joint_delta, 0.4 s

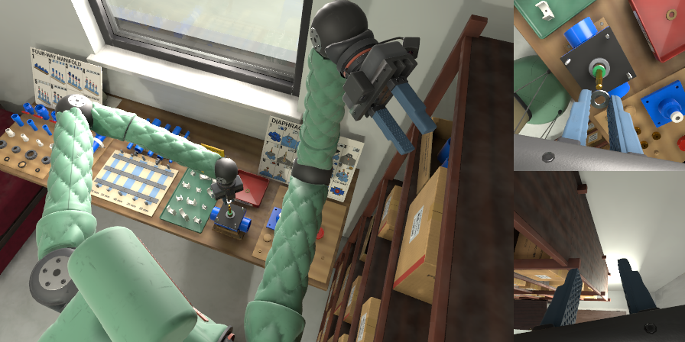R joints 86 -10 -2 106 40 90 73, 423 -306 1091, -63 -76 -13, 4 -20 98, 40. L joints 91 43 -115 121 -102 69 -50, 618 142 220, 0 0 -100, 77 -64 0, 20. Torso joints 842. Base. Camera 46 -250 1482, 49 23 -84, 44 -90 1

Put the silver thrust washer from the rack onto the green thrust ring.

L484495495492483491503494 B500500500
